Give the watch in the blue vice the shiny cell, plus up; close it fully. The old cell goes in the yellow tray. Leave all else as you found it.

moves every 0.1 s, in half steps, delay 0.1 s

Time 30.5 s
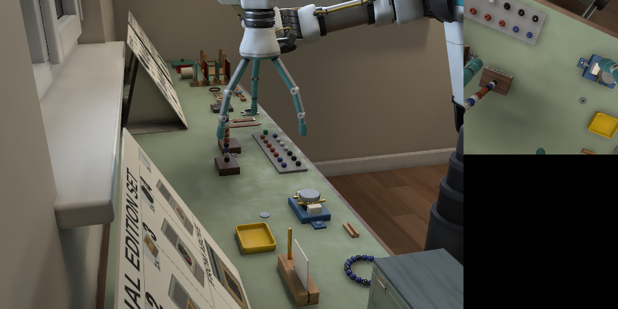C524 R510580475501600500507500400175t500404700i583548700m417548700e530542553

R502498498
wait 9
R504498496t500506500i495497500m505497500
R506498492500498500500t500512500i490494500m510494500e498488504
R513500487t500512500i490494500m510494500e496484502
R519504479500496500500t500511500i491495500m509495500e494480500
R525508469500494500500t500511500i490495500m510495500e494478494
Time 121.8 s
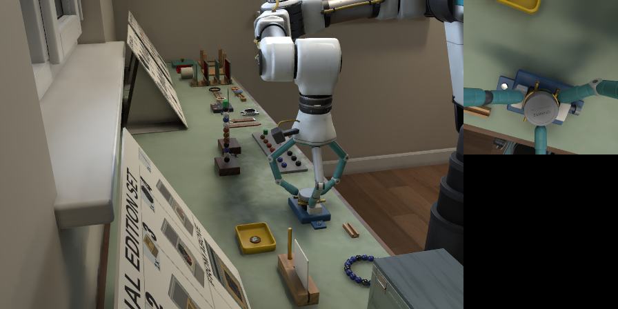C524 R533613444499600500490500599046t500470667i525515668m474515668e528533532

R502498500500352500500
R502498498500352500500
R502498498500352500500
R502498498500354500500
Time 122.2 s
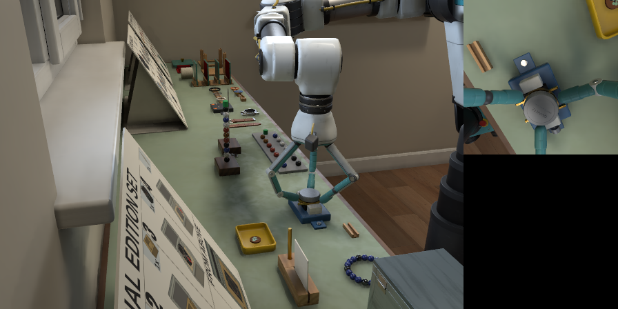C524 R533613444500600499414500551046t500470667i525515668m474515668e527530532

R502498500500368500500
R500498500500392500500
R500498500500428500500
hold
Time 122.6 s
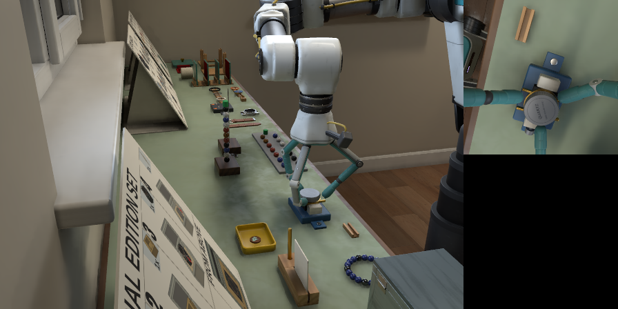C524 R533613444500600499401500489046t500470667i525515668m474515668e527529532

hold
hold
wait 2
R502500498500504500500t500505500i496497500m504498500
R502498498500510500500
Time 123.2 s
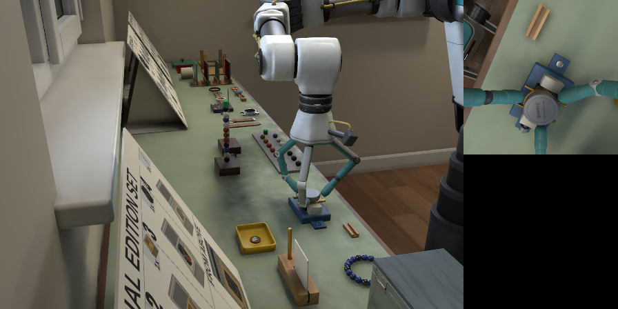C524 R533613444500600499401500483046t500470667i525515668m474515668e527529532

R502498498500534500500i496497500m504498500
R502498498500562500500i500500499m504498500
R502498498500596500500t500504498i494497497m505497497
R502500498500622500500t500509495i489494494m510494494
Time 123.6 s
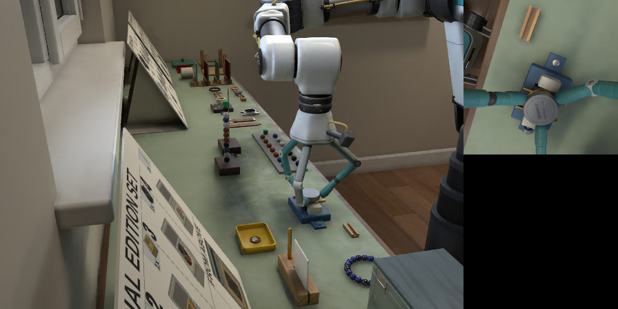C524 R533613444500600499400500498039t500474667i523512668m478513668e527529532

R502498498500638500500t500511494i487493494m511492493
R502498498500644500500t500512494i486493493m512492493
R502498498500646500500t500512494i485492493m514491493
R502496498500648500500t500514493i484490491m515490491
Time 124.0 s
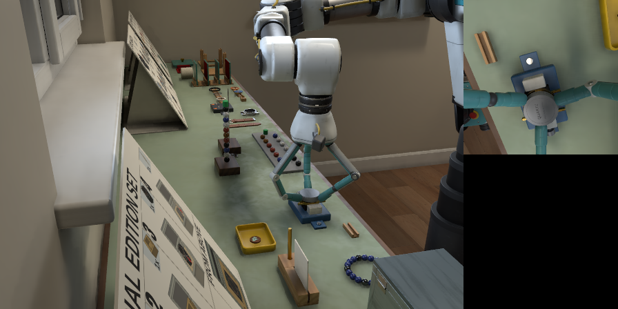C524 R533614444500600499430501571035t500476666i521512666m480512666e527531532

R502496498500648500500i484490492
R502496498500650500500
R502498498500650500500
R502498498500650500500
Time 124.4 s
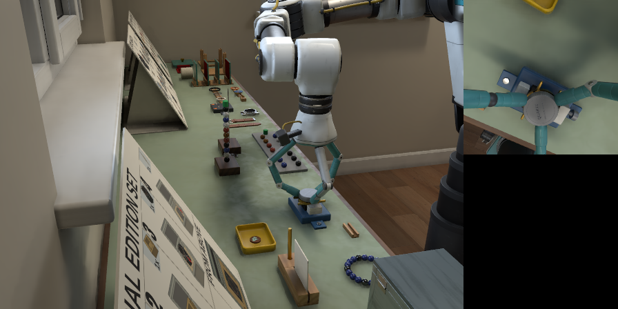C524 R533614444499600499505501600035t500476666i521512666m480512666e528534533

R502498498500648500500
R502496496500648500500
R502496498500648500500
R500496498500648500500
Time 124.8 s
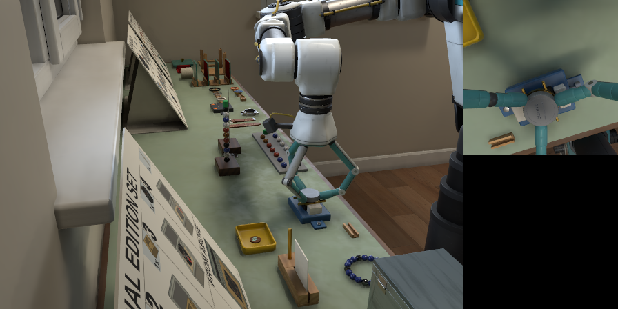C524 R533614444499600500577501564035t500476666i521512666m480512666e528537533

R500496498500648500500
R500498498500650500500
R502498498500650500500
R502498498500650500500
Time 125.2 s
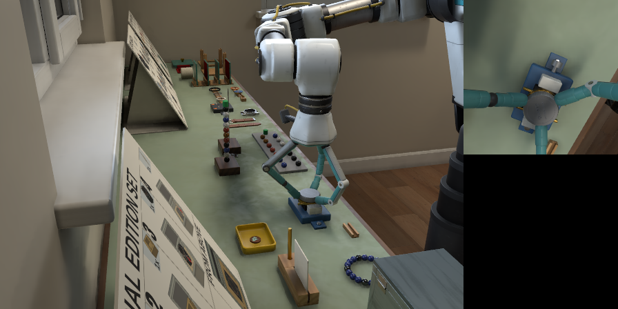C524 R533614444500600501599500487035t500476666i521512666m480512666e529540533

R502498498500648500500
R502498498500646500500
R500498498500630500500e504516500
R502496498500608500500
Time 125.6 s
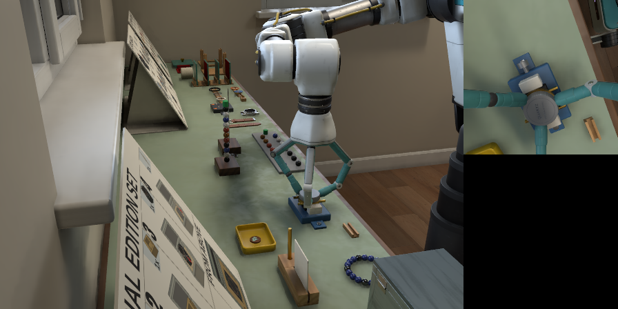C524 R533614444501600500558500418035t500476666i521512666m480512666e530544533

R502496498500572500500
Rt500511495i486491493m513491493
Rt500508497i489493495m510493495
hold
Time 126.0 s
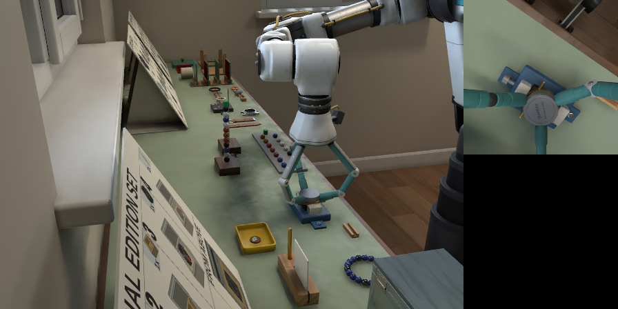C524 R533614444501600500522500402035t500476666i521512667m480512666e530545533

Rt500509496
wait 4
R502496498
hold
hold
R502496498502496500500t500505498i494496498m505496498
R502496498502490500500t500501500i499500500m501500500
R502498498500466500500t500499500i501500500m499500500
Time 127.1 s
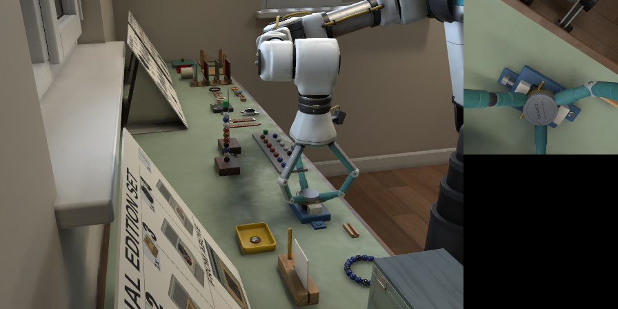C524 R533614444501600500522500402036t500476666i521512667m480512667e530545533

R502498498500440502500t500499500i501501500m499501500
R502498500500410502500t500498499i502501499m499501499
R502498498500386500500t500497499i502501499m498502499
R502498500500372500500
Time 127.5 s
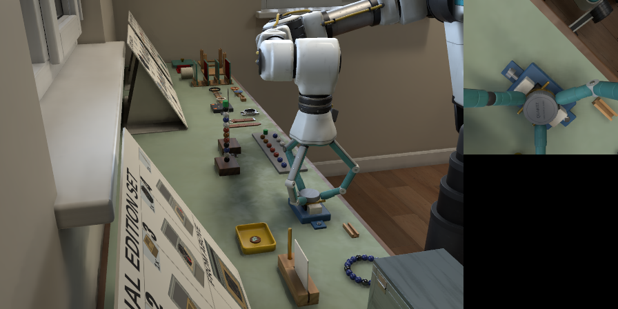C524 R533613444500600500547500412040t500473667i523514667m478513667e530543533

R502498500500366500500t500499500i502501500m498501500
R502498500500366500500t500500501m498501501
R502498500500364500500i501500501
R500498498500364500500
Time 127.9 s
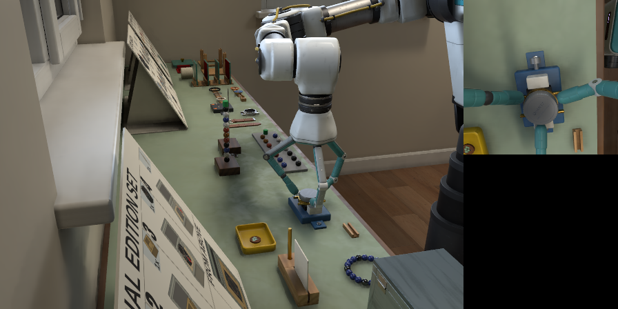C524 R533613444500600501597500474045t500471667i525515667m475515667e529539533

R500498498500364500500t500499501
R502498498500364500500
R502498500500364502500
R502498500500364500500
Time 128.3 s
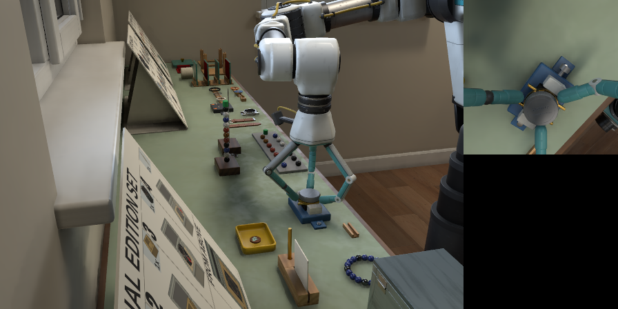C524 R533613444500600500588500548046t500470668i526514667m475515667e528536533

R502498500500364500500
R502498498500364500500
R502498498500364500500
R502498498500364500500
